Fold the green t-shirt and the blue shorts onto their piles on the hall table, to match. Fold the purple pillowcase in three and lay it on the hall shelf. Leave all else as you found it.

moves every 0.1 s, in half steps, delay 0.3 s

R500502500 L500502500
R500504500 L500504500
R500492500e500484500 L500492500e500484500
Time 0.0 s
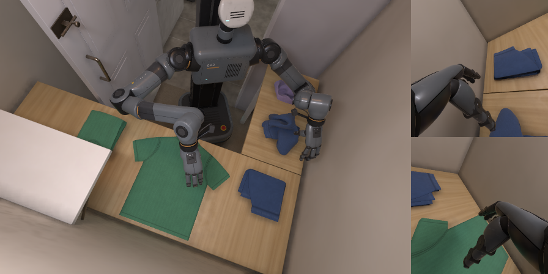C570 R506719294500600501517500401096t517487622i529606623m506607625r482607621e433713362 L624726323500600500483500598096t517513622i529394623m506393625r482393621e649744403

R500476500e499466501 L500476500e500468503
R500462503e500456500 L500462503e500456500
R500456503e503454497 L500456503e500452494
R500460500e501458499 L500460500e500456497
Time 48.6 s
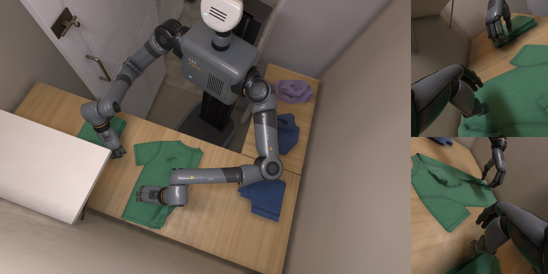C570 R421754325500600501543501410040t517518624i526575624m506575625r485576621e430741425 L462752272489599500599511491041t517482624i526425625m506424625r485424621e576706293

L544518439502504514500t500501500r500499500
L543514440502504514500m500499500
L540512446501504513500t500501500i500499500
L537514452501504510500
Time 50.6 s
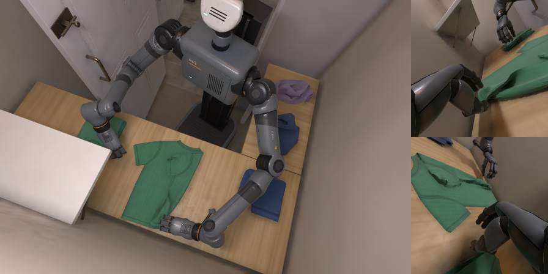C570 R421754325500600501543501410040t517518624i526575624m506575625r485576621e430741425 L483759245449585510583552482031t517476623i526428624m506427624r485429621e582720300

L498522504502502511500t500493499i500505499m500502500
L494516503t500499500i500502500m500501500
L490512504t500495499i500503499m500502500
L486512505500500500500t500502500i500499500m500501500
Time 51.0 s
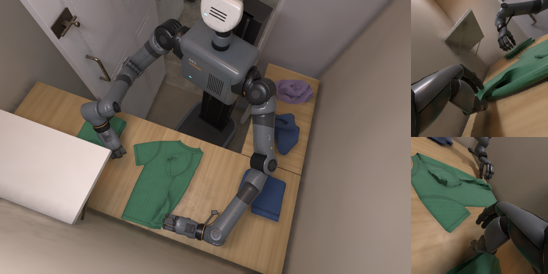C570 R421754325500600501543501410040t517518624i526575624m506575625r485576621e430741425 L483764246436575515573566481024t517473623i525433625m506433624r486434621e577725302

L479510506
L476510509
L477510508
L483508505
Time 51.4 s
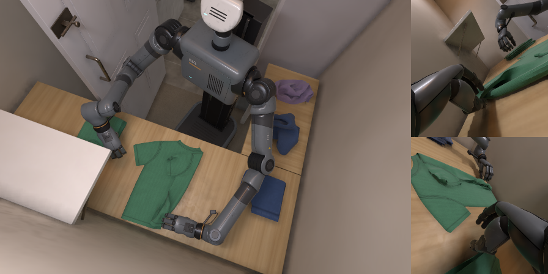C570 R421754325500600501543501410040t517518624i526575624m506575625r485576621e430741425 L480765247435574515572567481019t517470623i525435624m506434624r486434621e575725302

L490506504i500499500r500501500
L494508503t500496500i500501500m500501500r500505500
Lt500492498i500504499m500502499
hold
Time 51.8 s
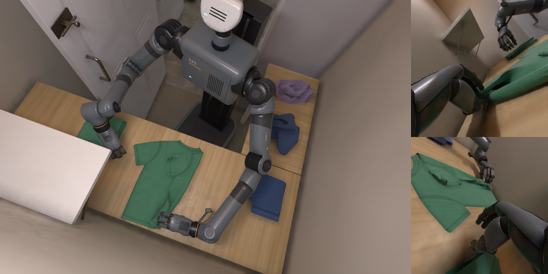C570 R421754325500600501543501410040t517518624i526575624m506575625r485576621e430741425 L476765248435575515572567481022t517472623i525434624m506434624r486434621e573726302

L501506499t500496499m500502500r500502500
Lt500501501i500500501
Lt500503501
Lr500501500
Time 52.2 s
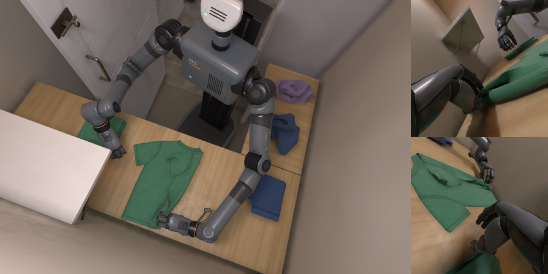C570 R421754325500600501543501410040t517518624i526575624m506575625r485576621e430741425 L475765249435575515572567481013t517466622i525437624m506436624r486438621e573726302

Lr500502500
Lt500501501
hold
Lt500501501r500498500
L499508501t500499500i500503500m500502500
Lt501493498i500504499r500501500
L499506501t502483495i499509497m500504499
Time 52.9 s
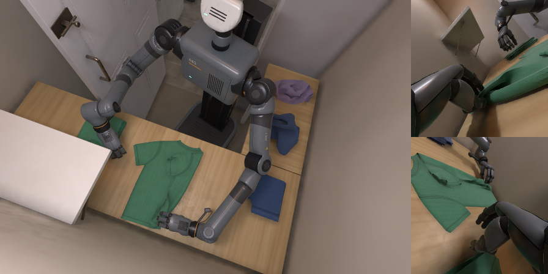C570 R421754325500600501543501410040t517518624i526575624m506575625r485576621e430741425 L475765248435574515572567481015t517469623i525437625m506437624r486441621e573726302

Lt502479492i499511496m500505498r500503500
L500508500t501486495i499507497
Lt501491497i499506498r500502500
Lt502481491i499512495m500505498
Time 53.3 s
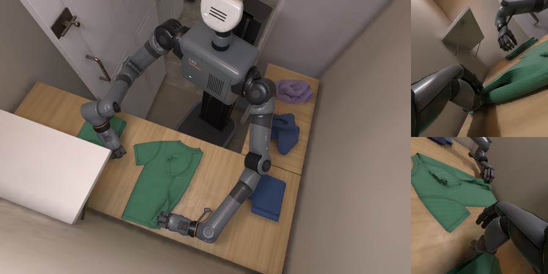C570 R421754325500600501543501410040t517518624i526575624m506575625r485576621e430741425 L475765249435575515572567481000t518458620i524442623m506441623r486442621e573726302

L499506501t503478488i499515494m500507497
Lt503477488i499516494r500501500
L500506500
L500506500i499516494m500507498r500501500
Li499517493m500508497r500502500
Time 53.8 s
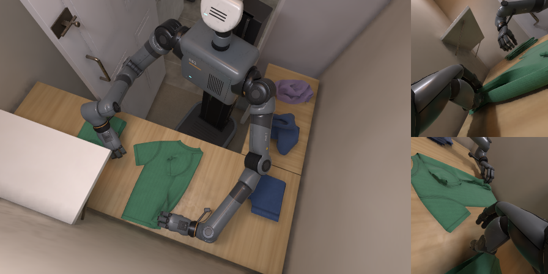C570 R421754325500600501543501410040t517518624i526575624m506575625r485576621e430741425 L475765249435574515572567481000t517456620i525442623m506442623r487444621e573726302

Lt504477488
Lm500508497
L503506500i499517493
L507504499
L513500493500500497500i499518493m500509497r500501500
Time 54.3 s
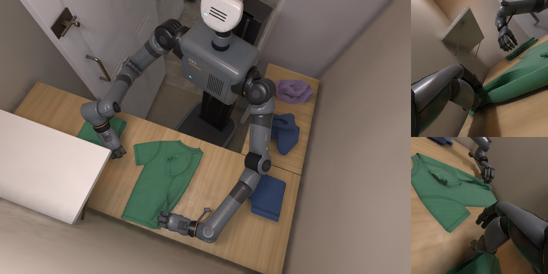C570 R421754325500600501543501410040t517518624i526575624m506575625r485576621e430741425 L475765249435575515572567481000t517455620i524442624m506442623r487446621e573726302

L517498492499500496500e514486492
L521496491499500496500m500509496
L524496488499500496500t505475487i499518492
L524496488500500494500r500501500
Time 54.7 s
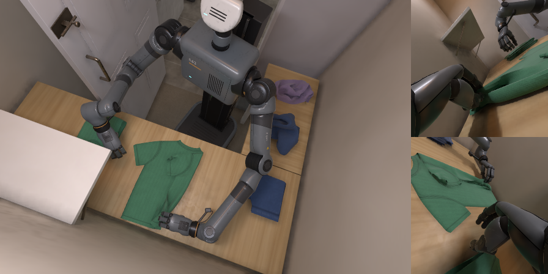C570 R421754325500600501543501410040t517518624i526575624m506575625r485576621e430740425 L477764248436575515573566481000t517456620i524443624m506443624r487447621e575724301

L523496489500502494500
L520498492499502496500
L511502495
L504504499
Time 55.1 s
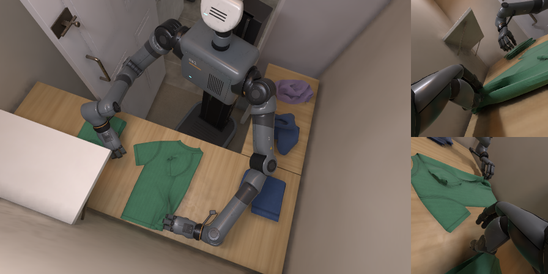C570 R421754325500600501543501410040t517518624i526575624m506575625r485576621e430740425 L482761246438578514575563481000t517456621i524443624m506443624r487447621e578722301

L503506500
hold
L500508500
hold
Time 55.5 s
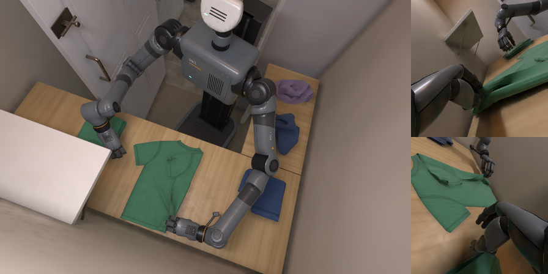C570 R421754325500600501543501410040t517518624i526575624m506575625r485576621e430740425 L485760244440579514576562480000t517456621i524443624m506443624r487448621e579721300

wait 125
L503510500
L504512499
L506514497
L506516497
L506514500
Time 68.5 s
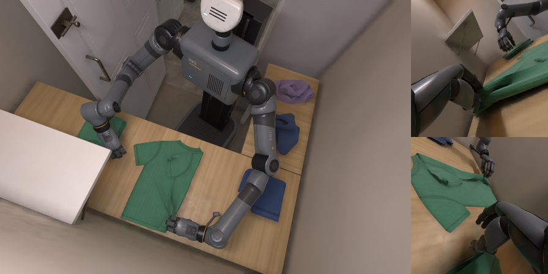C570 R421754325500600501543501410040t517518624i526575624m506575625r485576621e430740425 L485760244440579514576562480000t517456621i524443624m506443624r487448621e579721300

L506514500t504477489i499517493
Lt503484493i499513495m500506497
Lt503487495i499511496m500505498
L499508499t502492497i499508497m500503499r500498500
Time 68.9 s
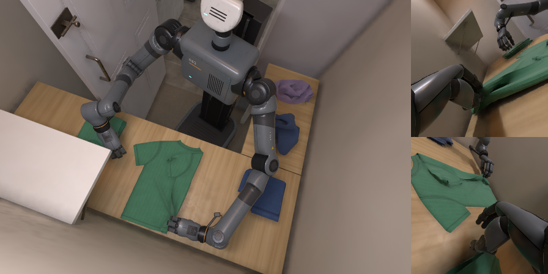C570 R421754325500600501543501410040t517518624i526575624m506575625r485576621e430740425 L486762244440579515576562480000t517456621i524443624m506443624r487448621e579722300

Lt501502501i500502499m500500499r499494500
Lt500509502i500498500m500498500r499492500
Lt500510502i500497500m500497500
Lt500509502
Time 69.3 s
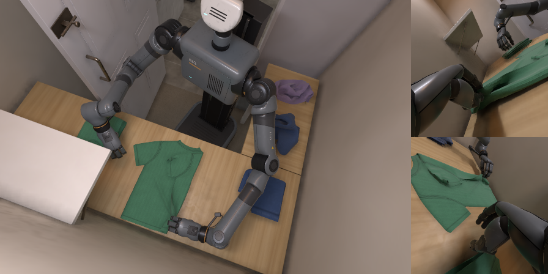C570 R421754325500600501543501410040t517518624i526575624m506575625r485576621e430740425 L486762244440579515576562480000t517457621i524443624m506443624r487447621e579722300

Li500497501m500497501r500497500
Lt500504500i500496500m500496500r500496500
L500508503m500497500
hold
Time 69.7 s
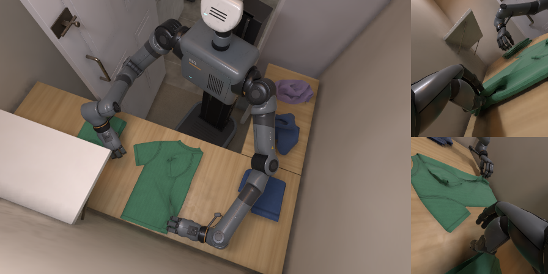C570 R421754325500600501543501410040t517518624i526575624m506575625r485576621e430740425 L486762244440579515576562480009t517466623i525440624m506440624r486440621e579722300

L500508500t500502500i500498500m500498500r500498500
Lt500502500
hold
L500508500
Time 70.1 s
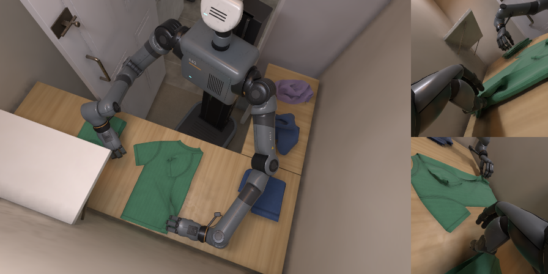C570 R421754325500600501543501410040t517518624i526575624m506575625r485576621e430740425 L486762244440579514576562480017t517470623i525436624m506436624r486436621e579722301

hold
hold
L500508500
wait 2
L501508501t500498500i500501500m500502500r500502500
L503506500t501495499i500502500m500501500r501506500
L504504499t500498500m500501500r500503500
L504504499t500496500i500504500m500504500r500506500
L506504500i500504500
L506502500t500497500i500504500m500505500r501506500
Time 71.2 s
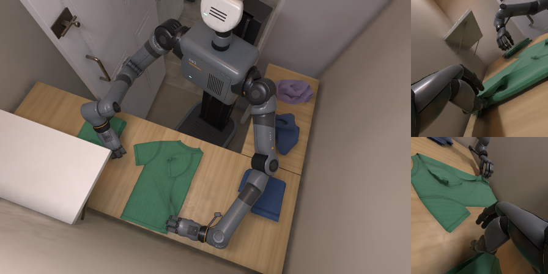C570 R421754325500600501543501410040t517518624i526575624m506575625r485576621e430740425 L487762244440579514576562480017t517470623i525436624m506436624r486437621e579722301

Lt500497500i500505500m500505500r501506499
L501506501t500497500i500505500m500505500r501506499
Lt500496500i500505500m500505500r501506500
L500506500t500496500i500505500m500505500
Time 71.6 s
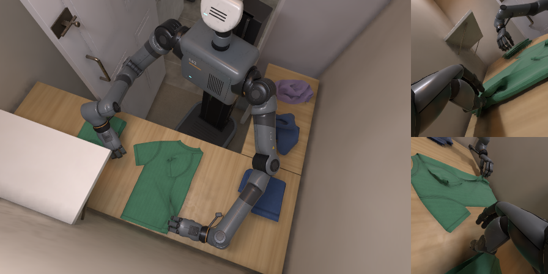C570 R421754325500600501543501410040t517518624i526575624m506575625r485576621e430740425 L488761244440579514576562480009t517466623i525440625m506440624r487443621e580722301

Lt500496500i500505500m500505500r500504500
Lt500496500i499506499m500505500
L501504499499500496500t500494500m500505500
L501500499497498491500t501492498i500506498m500503499
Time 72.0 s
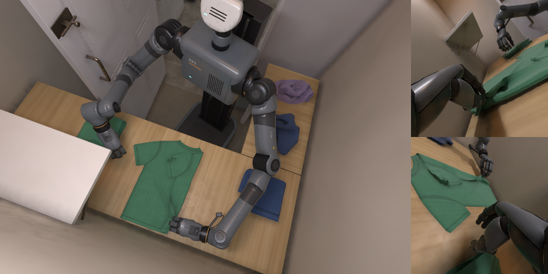C570 R421754325500600501543501410040t517518624i526575624m506575625r485576621e430740425 L488761244440579514576562480000t517462623i524446625m506446625r487450621e581722301

L501494499496500487500t502478492i499514495m500507496
L501490499496500481500t504466483i498522490m500511493
L500484497495500480500t505462480i498524488m500512493
L500486500495500480500
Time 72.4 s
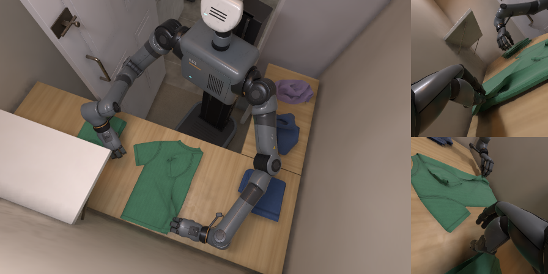C570 R421754325500600501543501410040t517518624i526575624m506575625r485576621e430740425 L488760243442581513578559480000t517463625i524447626m506449626r487453621e582721300

L500492500496500484500t506463481
L500498500496500490500e506480492
L500504500499500496500
hold
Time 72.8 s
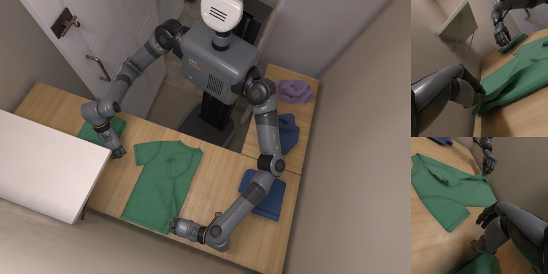C570 R421754325500600501543501410040t517518624i526575624m506575625r485576621e430740425 L488756243455589511586546478000t516461624i524448625m506450625r487453621e584715298

hold
hold
hold
hold
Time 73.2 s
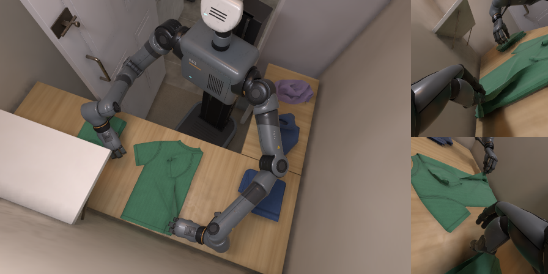C570 R421754325500600501543501410040t517518624i526575624m506575625r485576621e430741425 L489755243459591509588542477000t516461624i524448625m506450625r487453621e585713297

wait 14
L506506497
L511506495500502497500
L520508492499502496500
L527508488499502496500
L529506487497502494500
L526504487499502493500
